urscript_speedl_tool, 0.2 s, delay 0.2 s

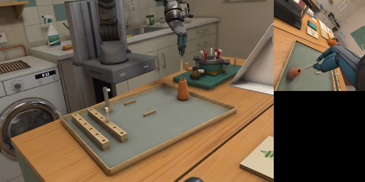R 143 208 890, -2 100 -2, 8 -2 -100, 1, tips 13 29 104, 13 49 106, 6 37 54. Base. Camera 1264, -3 36 93, 100 9 0

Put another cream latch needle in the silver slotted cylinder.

speedl(in_tool([0.132, -0.187, -0.011, -0.02, -0.01, 0.36]), a=5)
rq_move(255)
set_thumb([0.000, 0.000, 0.000])
set_index([0.000, 0.000, 0.000])
set_middle([0.000, 0.000, 0.000])
set_base([0.000, 0.000, 0.00])
